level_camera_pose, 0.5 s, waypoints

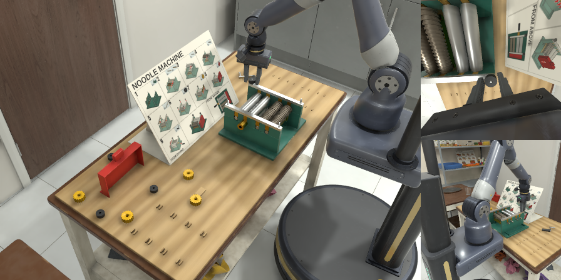R 160 887 1253, 0 100 0, -93 0 37, 32. Base. Camera 1791, 1 69 73, 100 -1 0
R540722563500600500407500537032 B500500500

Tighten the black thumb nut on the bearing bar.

R540722563500600500412500453032
